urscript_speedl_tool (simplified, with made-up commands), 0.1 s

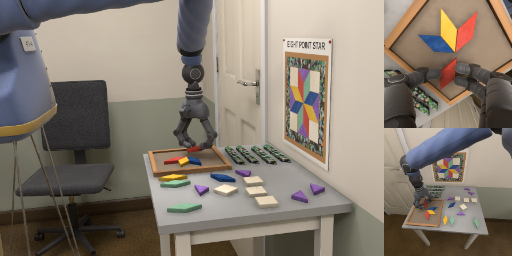R -2 402 1427, 0 100 0, -82 0 58, 27, tips 0 -26 159, 15 23 160, -15 24 160. Base. Camera 446, -1 22 97, 100 4 0

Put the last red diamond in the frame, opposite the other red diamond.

speedl(in_tool([-0.001, -0.001, 0.052, 0.00, 0.00, 0.04]), a=5)
rq_move(235)
set_thumb([0.000, 0.000, 0.000])
set_index([0.000, 0.000, 0.000])
set_middle([0.000, 0.000, 0.000])
set_base([0.000, 0.000, 0.00])
